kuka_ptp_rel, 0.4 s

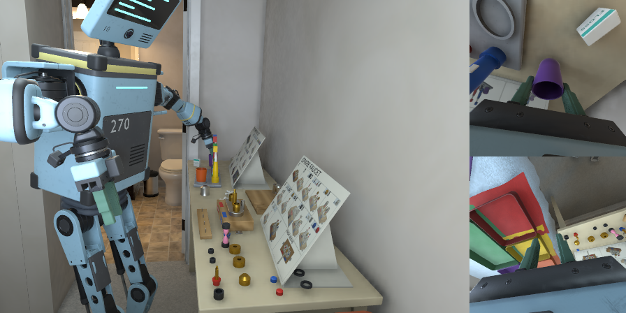R joints 97 93 -92 126 -95 74 -166, 345 -423 1046, 24 9 -97, -34 94 0, 33. L joints 104 111 -136 53 133 -43 -49, 61 855 875, 30 16 -94, -45 89 0, 54. Torso joints 516. Base. Camera 761 -937 1317, -29 93 -22, 95 31 4

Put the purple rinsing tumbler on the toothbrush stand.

R: PTP_REL {A1 0.01, A2 -0.12, A3 0.02, A4 0.02, A5 -0.04, A6 0.07, A7 0.14}
L: PTP_REL {A1 -17.67, A2 6.11, A3 25.61, A4 8.97, A5 -8.06, A6 -7.56, A7 8.33}
L: GRIP(44.1)
